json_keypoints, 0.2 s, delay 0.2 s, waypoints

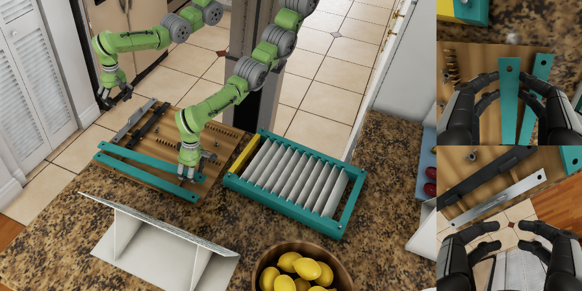R 489 -348 114, 0 0 -100, 90 -43 0, 27, tips 18 -21 130, 18 22 131, -18 22 131, -18 -21 131. L 640 66 58, 0 0 -100, 100 4 0, 28, tips 19 21 146, 18 -22 146, -18 -22 146, -18 22 146. Base. Camera 1348 476 1053, -63 -28 -72, -44 90 3
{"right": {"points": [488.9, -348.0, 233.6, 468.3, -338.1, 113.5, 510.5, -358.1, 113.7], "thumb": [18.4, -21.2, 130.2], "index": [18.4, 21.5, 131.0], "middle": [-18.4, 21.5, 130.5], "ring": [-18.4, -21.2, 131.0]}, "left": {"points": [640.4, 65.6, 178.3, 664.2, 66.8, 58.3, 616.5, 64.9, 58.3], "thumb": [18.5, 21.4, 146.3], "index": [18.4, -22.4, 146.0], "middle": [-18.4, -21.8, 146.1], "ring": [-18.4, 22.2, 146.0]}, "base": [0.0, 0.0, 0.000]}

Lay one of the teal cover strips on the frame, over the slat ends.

{"right": {"points": [488.6, -348.6, 233.4, 468.4, -338.2, 113.3, 510.5, -358.2, 113.5], "thumb": [18.4, -21.7, 131.0], "index": [18.4, 21.3, 130.9], "middle": [-18.4, 21.3, 130.4], "ring": [-18.4, -21.5, 131.1]}, "left": {"points": [641.4, 65.9, 200.8, 657.9, 66.1, 80.8, 625.0, 65.1, 80.8], "thumb": [18.5, 1.6, 138.1], "index": [18.4, 4.7, 135.0], "middle": [-18.4, 4.9, 134.9], "ring": [-18.4, -4.3, 135.0]}}
